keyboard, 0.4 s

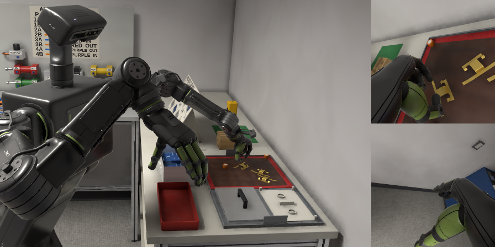R -1 391 818, 0 100 0, 91 0 -41, 96, tips 15 -12 123, 21 106 124, 4 106 125, -13 107 122, -28 104 102. L 275 718 1634, 2 100 3, -64 3 -77, 14, tips 18 -26 107, 17 -67 108, 6 -43 74, -9 -40 66, -22 -39 60. Base. Camera 754, 2 33 94, 100 -5 0

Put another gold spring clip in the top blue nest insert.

L> f29 s1 e2 x1
